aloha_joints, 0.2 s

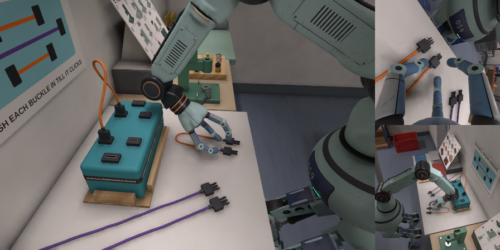R joints 11 43 92 3 83 -121, 318 -62 41, -74 16 -66, -14 92 38, 44, tips 0 -30 147, 26 15 147, -26 15 147. Torso joints 187. Base. Camera 374 465 499, 6 -79 -61, -100 -7 0
[0.185, 0.758, 1.604, 0.046, 1.451, -2.103, 0.31, 0.000, -0.030, 0.147, 0.026, 0.015, 0.147, -0.026, 0.015, 0.147, 0.187, 0.000, 0.000, 0.000]

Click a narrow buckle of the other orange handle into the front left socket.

[0.183, 0.749, 1.653, 0.048, 1.411, -2.104, 0.31, 0.000, -0.030, 0.147, 0.026, 0.015, 0.147, -0.026, 0.015, 0.147, 0.187, 0.000, 0.000, 0.000]
